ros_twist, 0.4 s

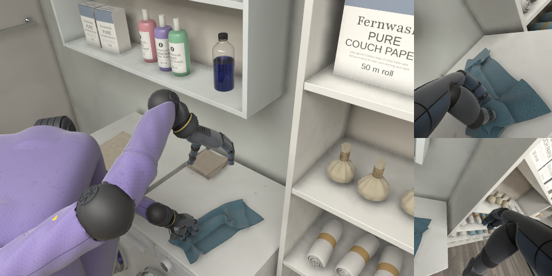R 490 73 510, 0 0 -100, 100 0 0, 83, tips 17 -11 104, 26 92 107, 7 92 107. L 398 228 37, 3 -1 -100, -80 -61 -2, 8, tips 18 -17 106, 26 -41 107, 7 -41 107. Camera 478 -628 1062, 1 82 -57, 100 -4 -5

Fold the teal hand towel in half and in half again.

right_twist: {linear: {x: -0.001, y: 0.000, z: 0.000}, angular: {x: 0.00, y: 0.00, z: 0.00}}
right_gripper: {position: 0.083}
right_thumb: {thumb_x: 0.000, thumb_y: 0.000, thumb_z: 0.000}
right_index: {index_x: 0.000, index_y: 0.000, index_z: 0.000}
right_middle: {middle_x: 0.000, middle_y: 0.000, middle_z: 0.000}
left_twist: {linear: {x: 0.009, y: 0.008, z: 0.077}, angular: {x: 0.00, y: 0.00, z: 0.00}}
left_gripper: {position: 0.000}
left_thumb: {thumb_x: 0.000, thumb_y: 0.000, thumb_z: 0.000}
left_index: {index_x: 0.000, index_y: 0.000, index_z: 0.000}
left_middle: {middle_x: 0.000, middle_y: 0.000, middle_z: 0.000}
